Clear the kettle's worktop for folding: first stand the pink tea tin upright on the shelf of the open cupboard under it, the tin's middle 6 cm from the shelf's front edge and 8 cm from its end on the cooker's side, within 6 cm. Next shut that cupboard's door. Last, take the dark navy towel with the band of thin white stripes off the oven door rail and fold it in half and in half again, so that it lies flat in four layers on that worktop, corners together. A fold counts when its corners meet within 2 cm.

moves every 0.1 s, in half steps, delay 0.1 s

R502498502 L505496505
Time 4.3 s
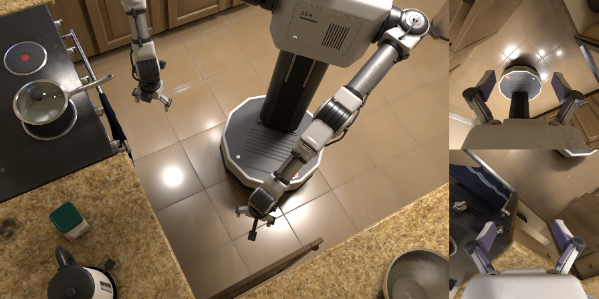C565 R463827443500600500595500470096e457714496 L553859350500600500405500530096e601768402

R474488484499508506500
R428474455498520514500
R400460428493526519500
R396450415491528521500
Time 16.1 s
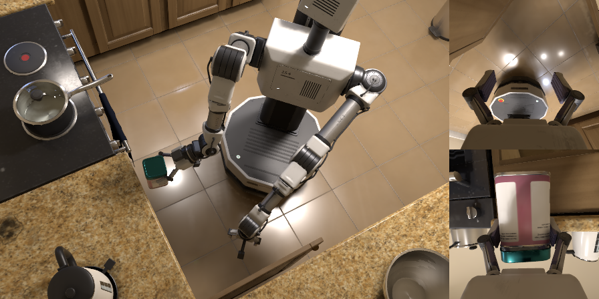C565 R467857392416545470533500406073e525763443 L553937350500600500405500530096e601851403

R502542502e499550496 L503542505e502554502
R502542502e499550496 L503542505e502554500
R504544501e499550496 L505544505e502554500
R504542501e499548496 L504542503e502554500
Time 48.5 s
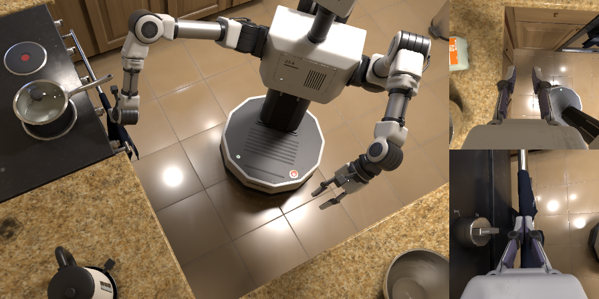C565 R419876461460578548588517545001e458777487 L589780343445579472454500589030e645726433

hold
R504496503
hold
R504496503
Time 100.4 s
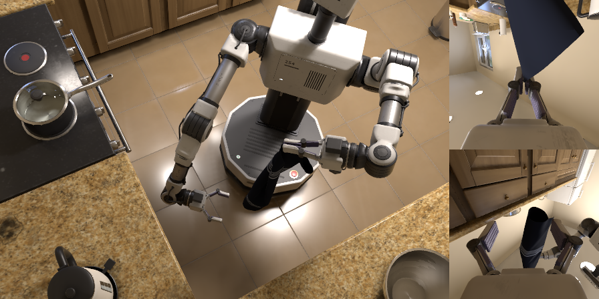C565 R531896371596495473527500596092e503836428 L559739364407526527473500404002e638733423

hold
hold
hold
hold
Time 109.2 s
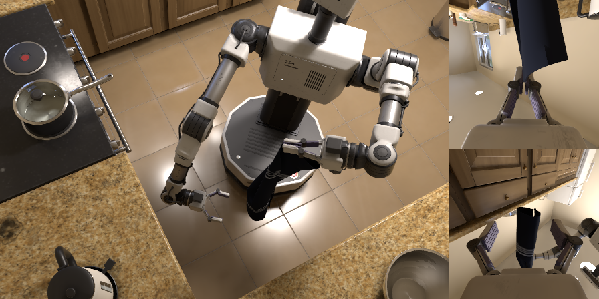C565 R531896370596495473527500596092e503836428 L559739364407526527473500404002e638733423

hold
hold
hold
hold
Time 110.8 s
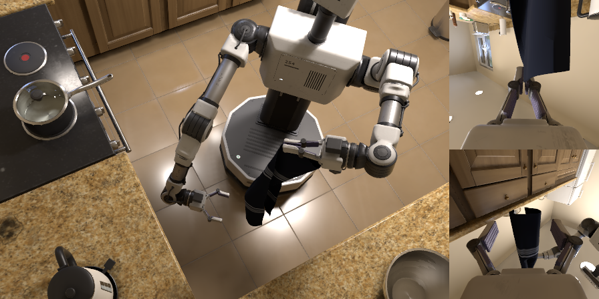C565 R531896370596495473527500596092e503836428 L559739364407526527473500404002e638733423

hold
hold
hold
hold
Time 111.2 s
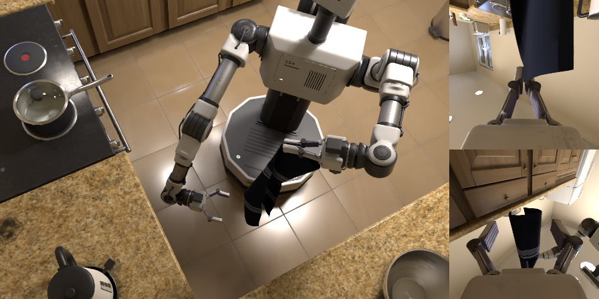C565 R531896371596495473527500596092e503836428 L559739364407526527473500404002e638733423

hold
hold
hold
hold
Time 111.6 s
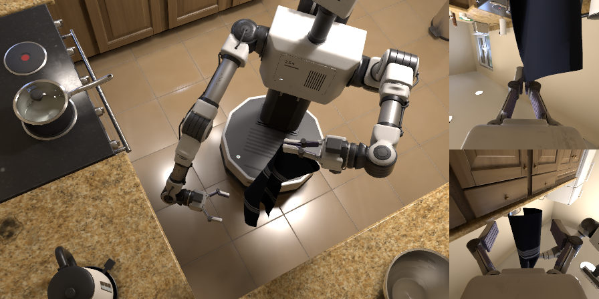C565 R531896370596495473527500596092e503836428 L559739364407526527473500404002e638733423

hold
R506452501
R510404500
R512378500
R514380502500500500500
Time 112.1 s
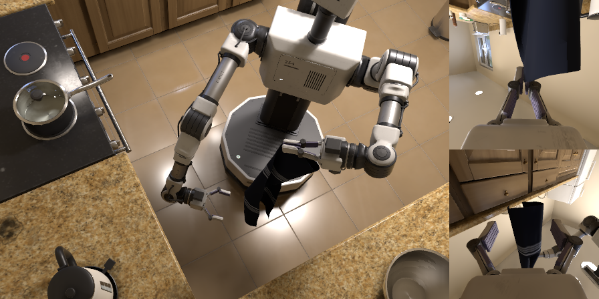C565 R532890370596495472528500596092e501825426 L558739364407526527472500404002e638733423

R512380500
R512380500500500500500
R512380500
R512380502498500500503
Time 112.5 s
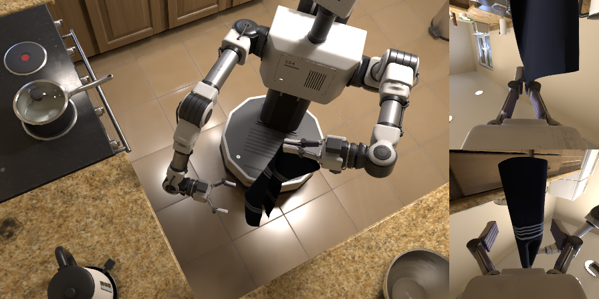C565 R534863370596495471529500596092e501799426 L559739364407526527472500404002e638733423

R512378502
R512382500
R512380500500500498500
R514382500
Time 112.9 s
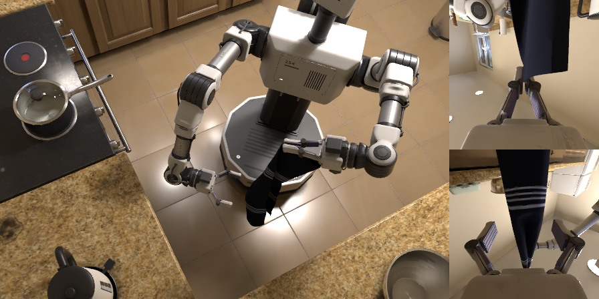C565 R536842370595495470530500595095e502778431 L559739364407526527472500404002e638733423

R520384499500500500500
R527390496
R535396493500500502500 L504498503
R542404490500500502500
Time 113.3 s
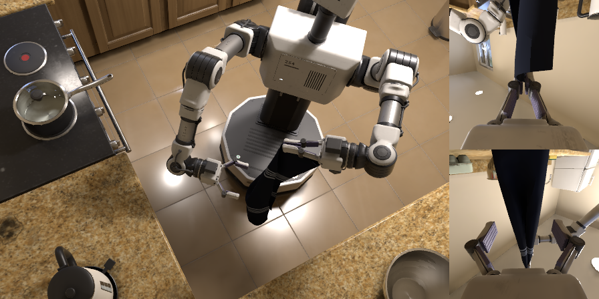C565 R540815369595496470530500595095e507761438 L559739364407526527472500404002e638733423

R550408487499500504500
R553422486501500504500
R555462486501500504500
R550512487
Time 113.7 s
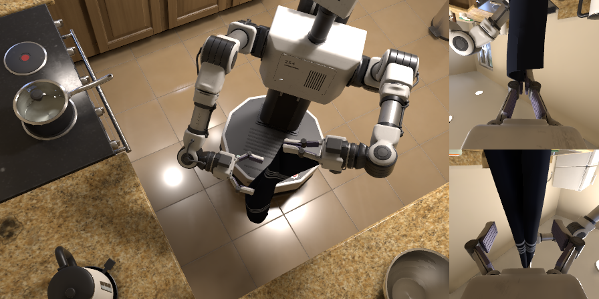C565 R550797366595499470530500595095e518749442 L559738364407526527472500404002e638733423

R538554492
R523578495
R514590500
R512592502
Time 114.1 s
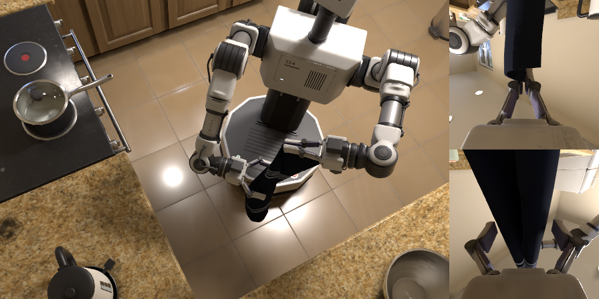C565 R558805364595500470530500595095e524753437 L559739364407526527473500404002e638733423

R510594502
R508596503
R504600503
R502600502
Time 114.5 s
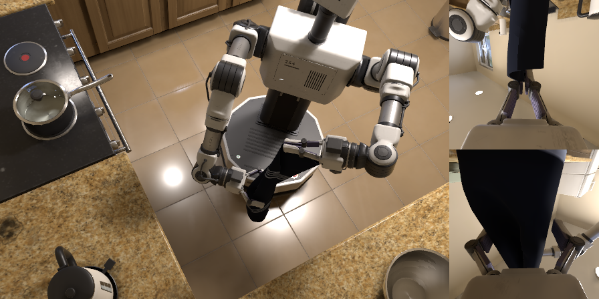C565 R560825364595499470530500595095e523765429 L559738364407526526473500404002e638733423

R500600502
R500598502
R502596502
R502594502
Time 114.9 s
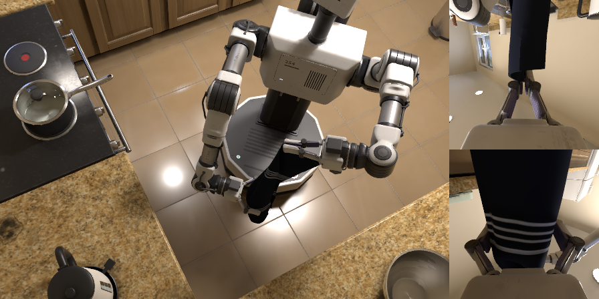C565 R560846363595499470530500595095e521781422 L559738364407526526473500404002e638733423

R502586502500502500500
R500578502498502498500
R500572502
R500570502499500496500
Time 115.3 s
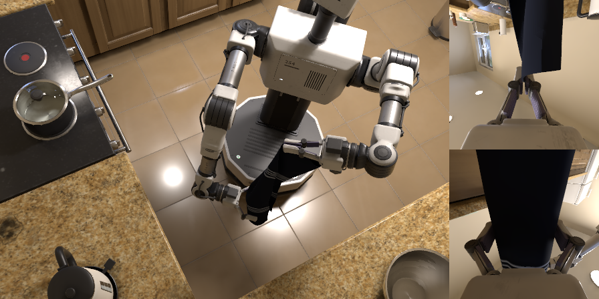C565 R560864363595498470530500595095e520797419 L559739364407526527473500404002e638733424

R502570502
R502564502499502496500
R502540502
hold
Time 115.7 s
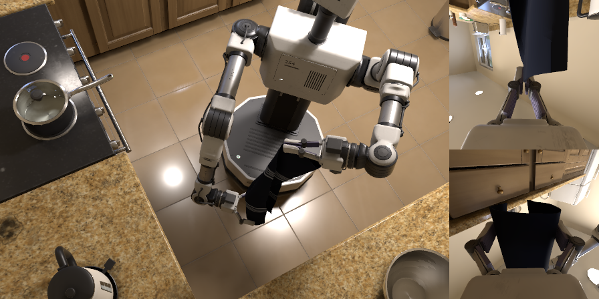C565 R560879363595495470530500595095e519813418 L559739364407526527473500404002e638733424

R500500502
hold
hold
hold
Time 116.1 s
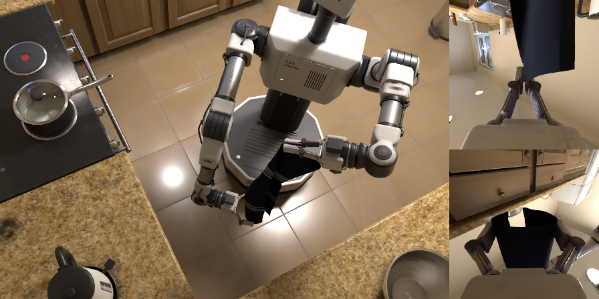C565 R560881364595494469531500595095e519815418 L559738364407526527472500404002e638733424

hold
hold
hold
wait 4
R506482501
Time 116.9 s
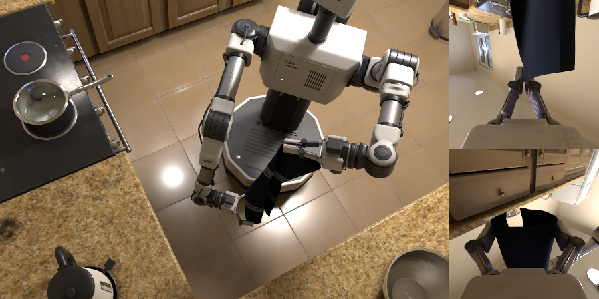C565 R560881363595495469531500595095e519815418 L559738364407526527473500404002e638733423

R508464499
R510454498
R510454500
R510456500
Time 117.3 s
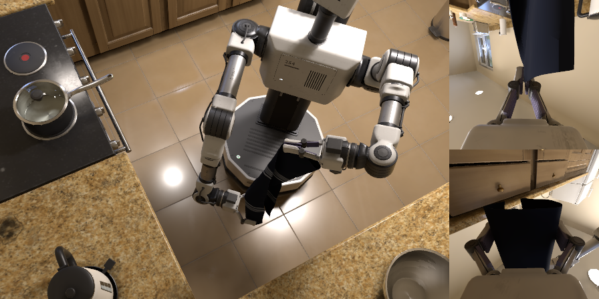C565 R561876363595495469531500595095e520809418 L559738364407526527472500404002e638733423

R510460500
R510470500
R508486499
R506510501
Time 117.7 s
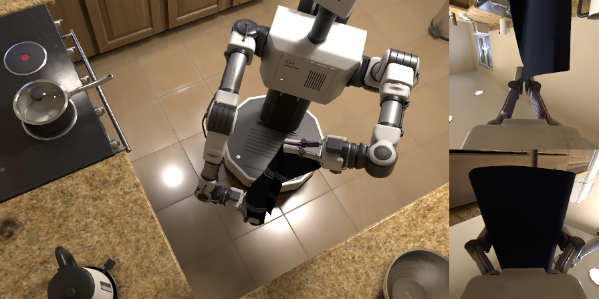C565 R563868362595495469531500595095e522802418 L559738364407526527472500404002e638733423

R504530501
R504542501
R504544501
R502544502
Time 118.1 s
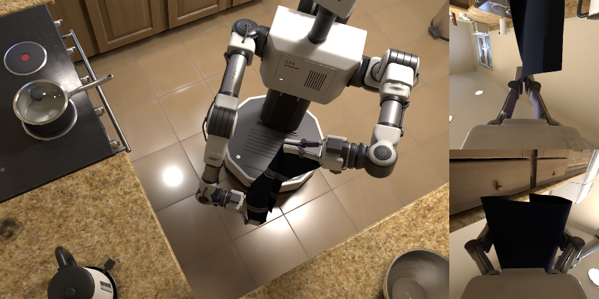C565 R564873362595495470531500595095e522807417 L559739364407526527473500404002e638733423

R502540502
R500524502
hold
hold
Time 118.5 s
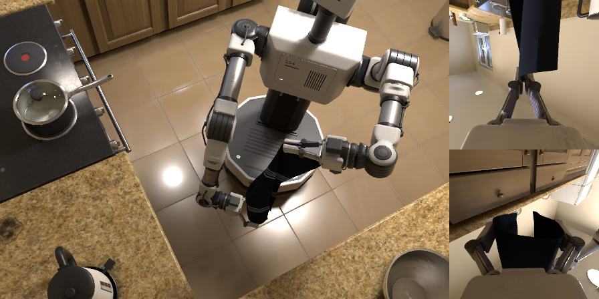C565 R564881362595494470531500595095e522815417 L559739364407526527473500404002e638733424

hold
R502498502
hold
hold
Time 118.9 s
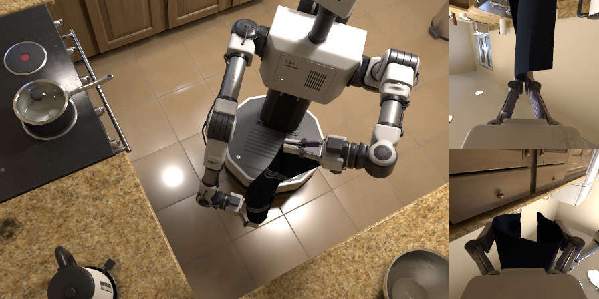C565 R564881362595495469531500595095e522815417 L559738364407526527473500404002e638733423

hold
hold
hold
hold
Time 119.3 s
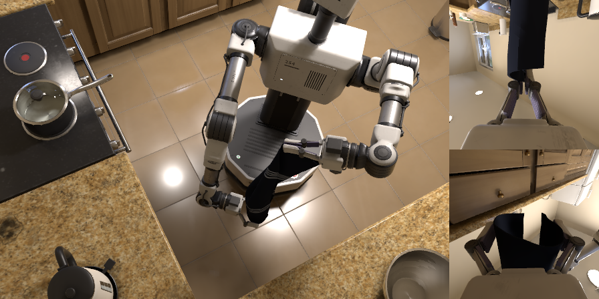C565 R564881362595495469531500595095e522815417 L559738364407526527473500404002e638733423

hold
hold
hold
hold
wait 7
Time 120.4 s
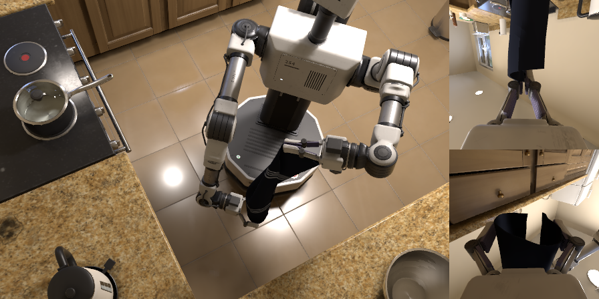C565 R564881362595495469531500595095e522815417 L559738364407526527472500404002e638733423

hold
hold
hold
hold
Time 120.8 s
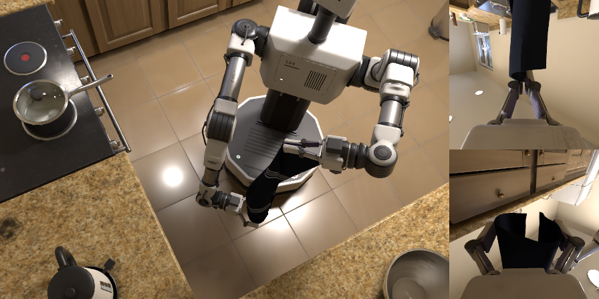C565 R564881362595495469531500595095e522815417 L559738364407526527472500404002e638733423

hold
hold
hold
hold
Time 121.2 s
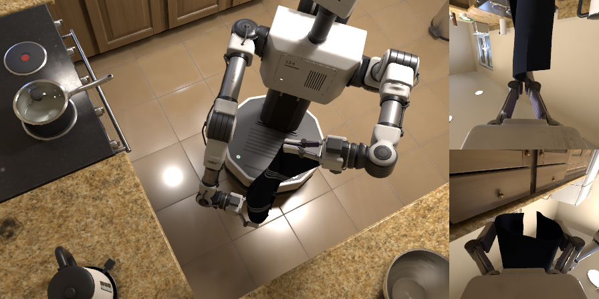C565 R564881362595495469531500595095e522815417 L559738364407526527472500404002e638733423

hold
R500498502500500500467
hold
hold
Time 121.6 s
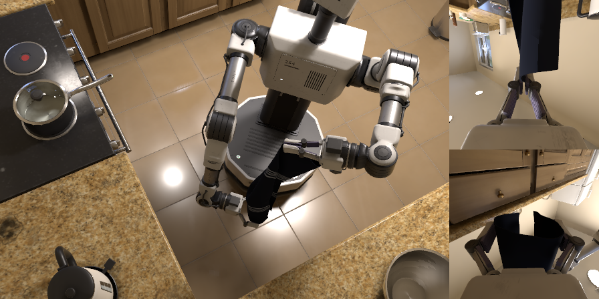C565 R564881362595495469531500595094e522815417 L559738364407526527472500404002e638733423

R502498502
hold
hold
hold
